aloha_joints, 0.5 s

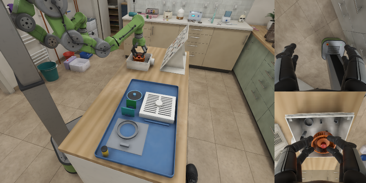R joints 1 12 37 66 137 133 8, 603 -178 99, 17 11 -98, -56 83 0, 36, tips 18 -26 146, 18 26 146, -18 26 147, -18 -26 147. L joints 14 -35 59 89 62 -150 138, 373 268 56, 0 0 -100, 0 -100 0, 126, tips 18 74 147, 18 -74 147, -18 -74 147, -18 74 147. Torso joints 790. Base. Camera -90 -942 581, 51 58 -64, 76 -65 1
[0.238, -0.612, 1.032, 1.562, 1.079, -2.616, 2.411, 1.00, 0.018, 0.074, 0.147, 0.018, -0.074, 0.147, -0.018, -0.074, 0.147, -0.018, 0.074, 0.147, 0.018, 0.215, 0.641, 1.154, 2.398, 2.330, 0.138, 0.28, 0.018, -0.026, 0.146, 0.018, 0.026, 0.146, -0.018, 0.026, 0.147, -0.018, -0.026, 0.147, 0.790, 0.000, 0.000, 0.000]

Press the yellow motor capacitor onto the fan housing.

[0.237, -0.610, 1.031, 1.560, 1.077, -2.616, 2.411, 1.00, 0.018, 0.074, 0.147, 0.018, -0.074, 0.147, -0.018, -0.074, 0.147, -0.018, 0.074, 0.147, 0.244, -0.106, 0.877, 1.287, 2.254, 2.539, -0.234, 0.28, 0.018, -0.026, 0.146, 0.018, 0.026, 0.146, -0.018, 0.026, 0.146, -0.018, -0.026, 0.146, 0.790, 0.000, 0.000, 0.000]
